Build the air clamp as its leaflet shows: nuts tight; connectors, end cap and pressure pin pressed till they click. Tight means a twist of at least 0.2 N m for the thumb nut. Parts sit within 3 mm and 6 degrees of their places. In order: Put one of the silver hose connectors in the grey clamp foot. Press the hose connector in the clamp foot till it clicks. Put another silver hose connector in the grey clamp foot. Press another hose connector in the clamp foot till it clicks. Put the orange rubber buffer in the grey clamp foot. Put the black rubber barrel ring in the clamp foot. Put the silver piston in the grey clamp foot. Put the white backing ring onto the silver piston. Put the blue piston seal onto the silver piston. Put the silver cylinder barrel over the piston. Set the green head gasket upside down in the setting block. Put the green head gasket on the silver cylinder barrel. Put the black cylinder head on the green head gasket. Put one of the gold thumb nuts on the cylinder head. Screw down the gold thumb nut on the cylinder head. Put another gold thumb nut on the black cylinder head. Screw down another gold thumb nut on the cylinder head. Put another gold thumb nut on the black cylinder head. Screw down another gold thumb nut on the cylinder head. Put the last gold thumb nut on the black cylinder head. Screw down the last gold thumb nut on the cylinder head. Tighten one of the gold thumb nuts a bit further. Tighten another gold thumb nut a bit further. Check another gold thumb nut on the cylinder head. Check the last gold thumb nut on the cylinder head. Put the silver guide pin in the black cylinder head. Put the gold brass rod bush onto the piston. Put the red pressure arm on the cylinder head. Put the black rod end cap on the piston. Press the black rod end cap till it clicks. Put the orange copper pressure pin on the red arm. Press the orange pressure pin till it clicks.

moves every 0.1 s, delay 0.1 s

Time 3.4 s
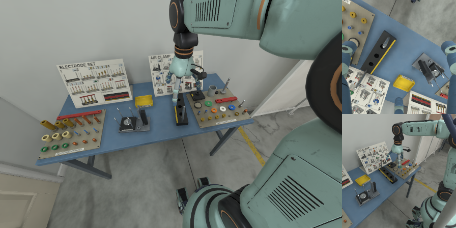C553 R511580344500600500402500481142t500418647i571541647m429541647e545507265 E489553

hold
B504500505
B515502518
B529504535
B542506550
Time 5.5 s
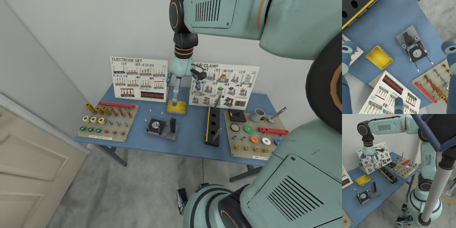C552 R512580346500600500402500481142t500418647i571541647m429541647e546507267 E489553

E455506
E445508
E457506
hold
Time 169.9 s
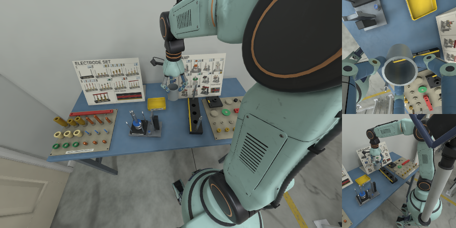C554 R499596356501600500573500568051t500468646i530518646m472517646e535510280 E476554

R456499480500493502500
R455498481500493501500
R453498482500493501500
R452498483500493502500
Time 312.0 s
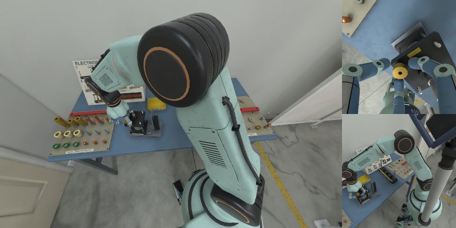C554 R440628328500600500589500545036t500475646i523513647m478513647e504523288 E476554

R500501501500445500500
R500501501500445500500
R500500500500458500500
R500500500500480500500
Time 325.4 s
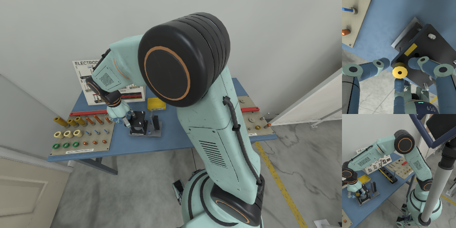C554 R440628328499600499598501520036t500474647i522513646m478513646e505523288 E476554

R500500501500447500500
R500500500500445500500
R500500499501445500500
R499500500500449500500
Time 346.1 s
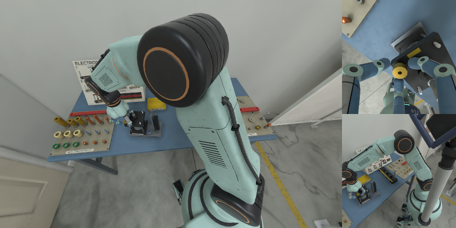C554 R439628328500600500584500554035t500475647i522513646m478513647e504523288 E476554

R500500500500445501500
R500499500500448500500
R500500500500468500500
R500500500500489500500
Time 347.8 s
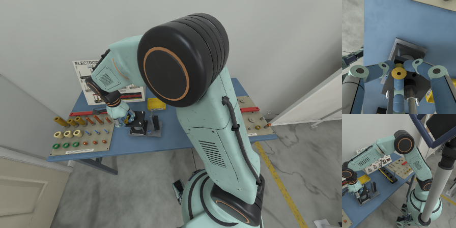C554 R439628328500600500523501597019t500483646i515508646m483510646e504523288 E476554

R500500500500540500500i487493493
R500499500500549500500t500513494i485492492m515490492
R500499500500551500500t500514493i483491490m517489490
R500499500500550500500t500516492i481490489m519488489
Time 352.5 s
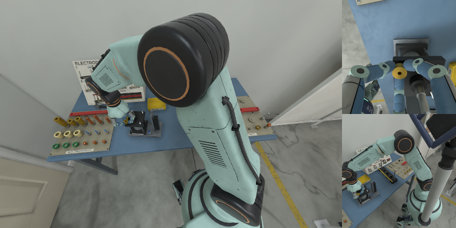C554 R439628328500600499562501578019t500484646i516508646m484510646e504523288 E476554

R501500499500547500500t500514493i480491489m518487489
R501500499500536500500i479490488m519487489
R500500499500523499500t500515493m518487489
R500500498500510499500i478491488
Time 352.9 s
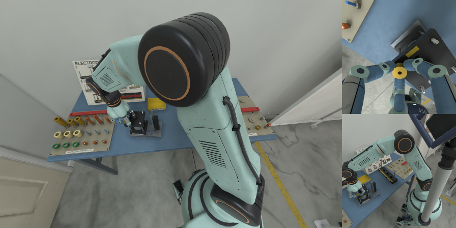C554 R440628328499600500598501521018t500484646i516508646m485510646e505523288 E476554

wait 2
Rt500511494i483494491m513490492
R501500499t500504499i494498498m505496498
Rt500499500i501500500m499500500
Rt500497500i502502500m497502500
R500500499t500495500i504503500m496502500
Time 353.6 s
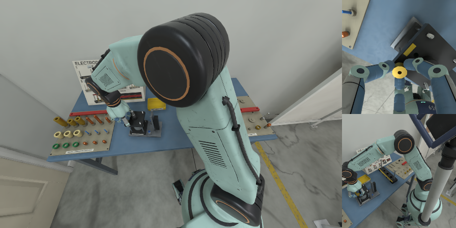C554 R440628328500600500599500512021t500483647i518508647m484510646e504523288 E476554

Rt500492500i505505500m493503500
Rm496502500
Ri502502500m497501500
R500500500500496500500t500499500
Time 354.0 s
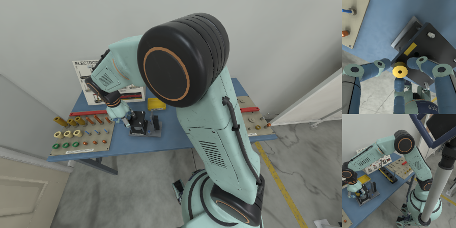C554 R440628328500600500599500512034t500475647i522512647m479513646e504523288 E476554

R500500501500477501500i499500500
R500500501500456501500
R500500501500447500500
R500500500500445500500
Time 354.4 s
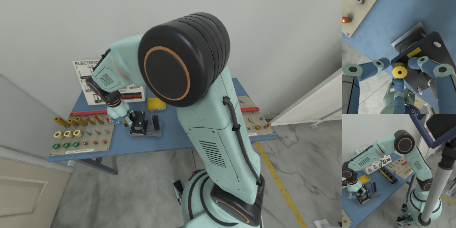C554 R440628328499600500589501545036t500474647i522513647m478513646e505523288 E476554

R500500500500445500500
R500500500500449500500
R500500500500469500500
R500500500500489500500
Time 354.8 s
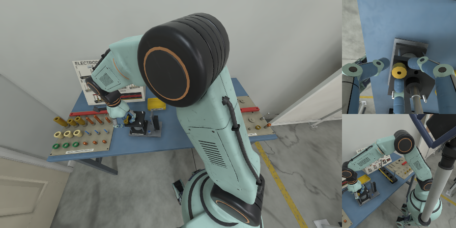C554 R440628328500600500523501597035t500474647i522513647m478513646e504523288 E476554

hold
hold
Rt500505500i495497500m503498500
hold
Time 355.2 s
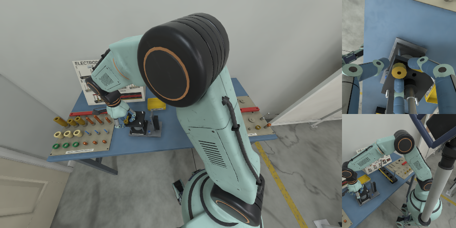C554 R440628328500600500519500598035t500474647i522513647m478513646e504523288 E476554

Rt500505500i495497500m503498500
Rt500505500i495497500m504498500
Rt500505500i495497500m504498500
Rt500505500i499500499m504498500
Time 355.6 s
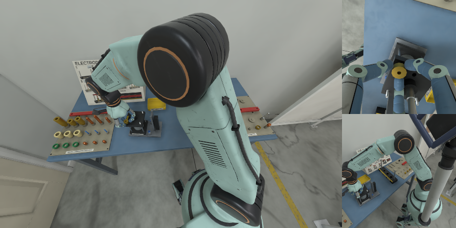C554 R440628328500600500519500598022t500481647i516509647m482511647e504523288 E476554

Rt500503499i495497498m503498499
Rt500508495i487493493m510494494
R500500500500502500500t500511494i483490491m514491492
R500500500500514500500m514492493
R500500500500528500500i485492492
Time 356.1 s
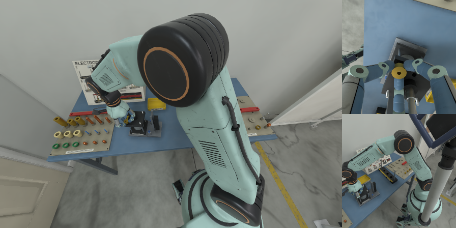C554 R440628328500600499521501598020t500483646i515508647m483509646e504523288 E476554

R500500500500540500500
R500500500500548500500i484493492m512492493
R499500500500552500500t500511495i483493491m513491493
R499500500500551500500t500513494i481492490m515490491
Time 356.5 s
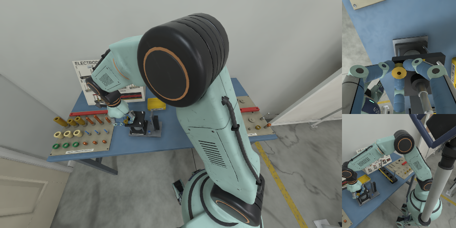C554 R439628328500600500570501572019t500483646i515508647m484510646e504523288 E476554

R500499500500542500500t500514493i479490488m517489490
R500499500500530500500t500514493i478489487m518488489
R499499500500517500500t500512494i481491489m515490491
Rt500509496i484493492m513492493
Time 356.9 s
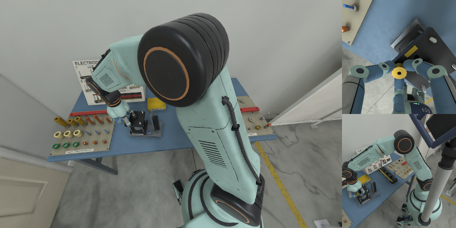C554 R439628328500600500599500517019t500484646i515508647m484510646e504523288 E476554

Rt500511495i482492490m515491492
Rt500513494i480491489m517489491
Rt500510495i484493491m513491492
R500500499t500503499i494497498m505497498
Rt500498500i501500500m499500500
Rt500496500i503501500m497501500
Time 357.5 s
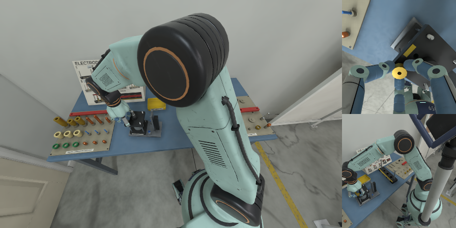C554 R439628328500600500599501512020t500483646i516509647m483511646e504523288 E476554

Rt500495500i504502500m496502500
Rt500493500i506504499m494503500
Rm497501500
Ri503502499
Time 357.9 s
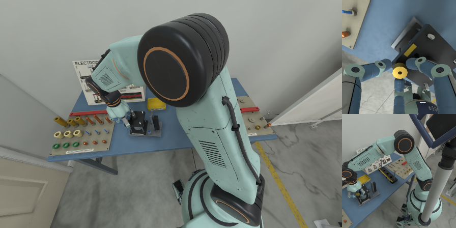C554 R439628328500600500599501512034t500476646i522512646m478513646e504523288 E476554

R500500500500496500500i501501500
R500500500500477500500
R500500500500456500500
R500500500500447500500
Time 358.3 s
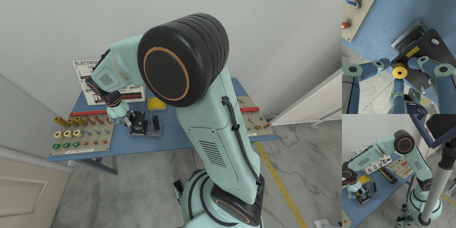C554 R439628328500600500589500545035t500475646i523513646m478513646e504523288 E476554

R500500500500446500500i499500500
R500500500500445500500
R500500500500449500500
R500500500500468500500
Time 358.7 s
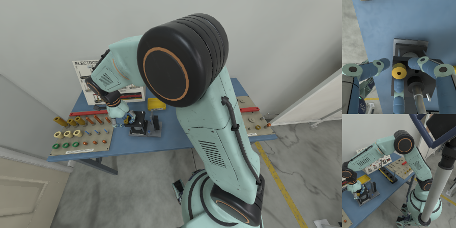C554 R439628328500600500537500593035t500475646i522513646m478513646e504523288 E476554

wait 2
R500500500500500500500
hold
Rt500504500i497498500m504498500
hold
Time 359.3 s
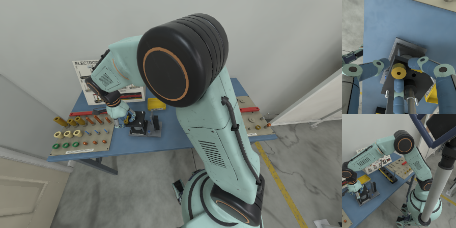C554 R439628328500600500519500598035t500475646i522513646m478513646e504523288 E476554

Rt500504500i496498500
Rt500504500i496498500m504498500
Rt500504500i496498500
Rt500504500i496498500m499500500
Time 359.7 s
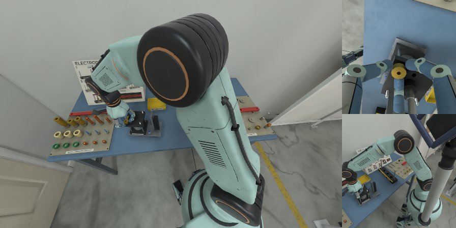C554 R439628328500600500519500598024t500480646i518510646m482511647e504523288 E476554

Rt500499500i496498500m499500500
Ri499499500
Rt500505498i494496497m509495497
Rt500510496i489493494m513492494
Rt500508497i492495495m510494495
R500500500t500508497i490494495m511493495
R500500500500502500500t500510496i488494493m513492493
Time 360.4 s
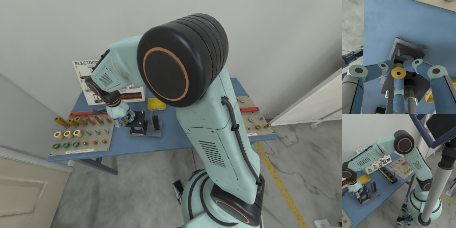C554 R439628328500600500519500598020t500482646i515508646m483510646e504523288 E476554

R500500500500514500500i487493493m514492493
R500500500500528500500t500511495m514491492
R500500500500540500500i486493492
R500500500500549500500m514490492
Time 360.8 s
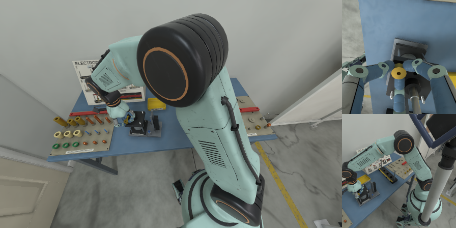C554 R439628328500600500540500592019t500483646i515508646m484511646e504523289 E476554

R501500499500552500500t500512494i484493491m516489491
R501500499500551500500t500514494i482492490m517487490
R500500499500542500500t500515493i480491489m518487489
R500500500500530500500
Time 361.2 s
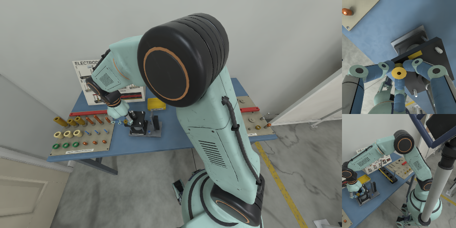C554 R440628328500600500592500539019t500483646i515508646m484511646e504523288 E476554

R500500499500516500500
R500500499m518486489
hold
hold
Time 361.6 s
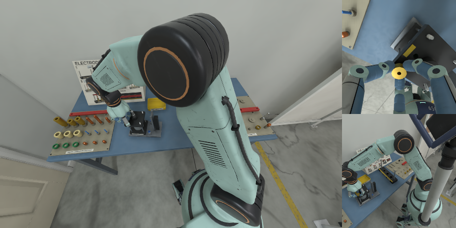C554 R440628328500600500599501512019t500483646i515508646m484510646e504523288 E476554

Rt500507497i490496495m509493495
Rt500501500i499500500m501500500
Rt500498500i502501500m498501500
Rt500496500i503502500m497502500
Rt500493500i505503500m494502500
Rt500493500i506504500
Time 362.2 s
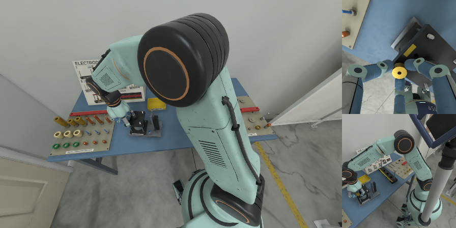C554 R440628328500600500599500513025t500480646i518510646m482512646e504523288 E476554

Rt500496500i504503500m497500500
hold
R500500500500488500500
R500500500500466500500
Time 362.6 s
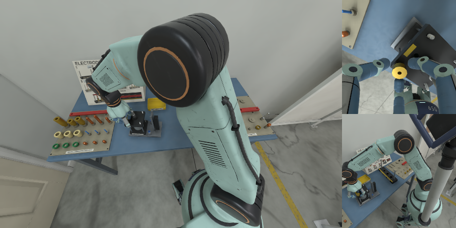C554 R440628328500600500599500515035t500475646i522513646m478513646e504523288 E476554

R500499499500450500500
R500499499500445500500
R500500500500445500500
R500500500500445500500
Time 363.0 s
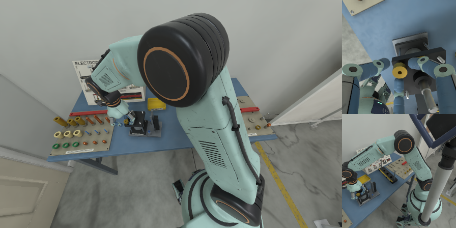C554 R440628328500600500564500577035t500475646i522513646m478513646e504523288 E476554

R500500500500457501500
R500500500500479501500
hold
hold
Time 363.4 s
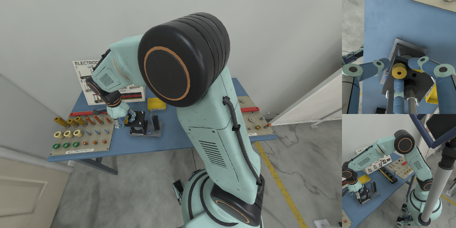C554 R439628328499600500519500598035t500475646i522513646m478513646e504523288 E476554

Rt500504500i496498500m504498500
hold
Rt500504500m504498500
Rt500504500i496498500m504498500
